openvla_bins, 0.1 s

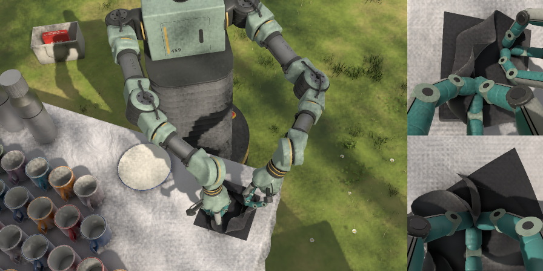R 45 261 1343, 12 68 73, -13 -71 69, 3, tips 0 -11 143, 8 4 142, -9 3 142. L 143 210 1310, -44 69 57, -83 -8 -55, 0, tips 0 5 147, 5 -3 143, -10 -6 146. Camera 1278, -5 -56 -83

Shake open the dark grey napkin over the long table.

128 128 128 128 128 128 0 128 125 130 133 131 131 124 130 130 128 128 128 128 128 128 57 128 128 128 128 128 128 128 128 128
